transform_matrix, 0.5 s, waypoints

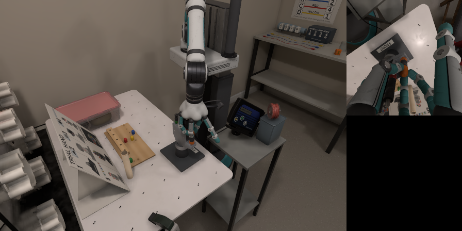R 385 527 184, 3 0 -100, 97 23 3, 14, tips 0 -14 146, 100 -33 140, 9 12 147, -10 13 146, -89 -29 145. Base. Camera 730 1063 743, -35 -72 -60, -89 46 -3
matrix: -0.233 0.972 0.033 0.385 0.972 0.233 0.004 0.527 -0.004 0.033 -0.999 0.184; gripper: 0.014; thumb: 0.000 -0.014 0.146; index: 0.100 -0.033 0.140; middle: 0.009 0.012 0.147; ring: -0.010 0.013 0.146; little: -0.089 -0.029 0.145
base: 0.000 0.000 0.000

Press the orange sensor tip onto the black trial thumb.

matrix: -0.233 0.972 0.034 0.386 0.973 0.233 0.004 0.527 -0.004 0.034 -0.999 0.198; gripper: 0.024; thumb: 0.000 -0.021 0.146; middle: 0.013 0.017 0.146; ring: -0.014 0.018 0.146; little: -0.091 -0.030 0.144
